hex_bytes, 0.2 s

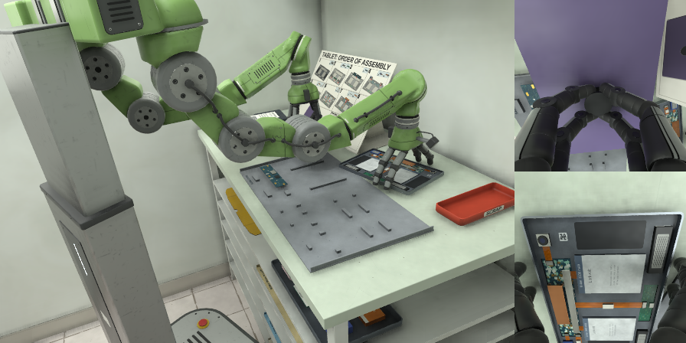R 351 536 944, 0 100 0, -82 0 -57, 126, tips 18 -96 132, 18 96 133, -18 96 133, -18 -95 133. L 107 437 1130, 5 100 -4, 98 -4 20, 4, tips 21 6 144, 18 -14 143, -18 -7 146, -18 3 146. Base. Camera 540, -6 45 89, 99 12 0

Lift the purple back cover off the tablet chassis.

80080981B800800800000800800800800800800800800800800800800800800800800800800FFF800800800800800800800800800800800800800800800
